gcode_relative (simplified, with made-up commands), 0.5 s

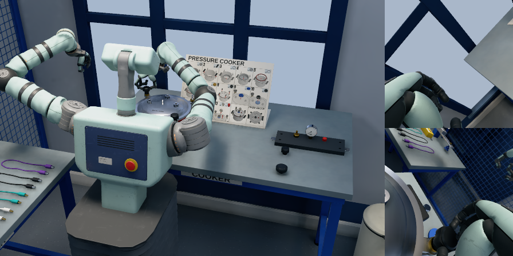R 506 108 1033, -1 -1 -100, -30 95 0, 18, tips 13 17 90, 14 60 91, 5 36 59. L 464 377 1116, 0 0 -100, -100 0 0, 18, tips 14 -18 91, 14 -60 92, 5 -37 63. Base. Camera -1154 -606 1924, 82 25 -52, 28 -96 -1

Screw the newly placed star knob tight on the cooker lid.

T1 G91 G1 X0.4 Y-0.3 Z-1.0 A0.0 B-0.3 C-57.9 S3.2
T1 M100 (index) 0.1 -1.1 -0.2
T1 M100 (middle) 0.0 0.1 -3.3
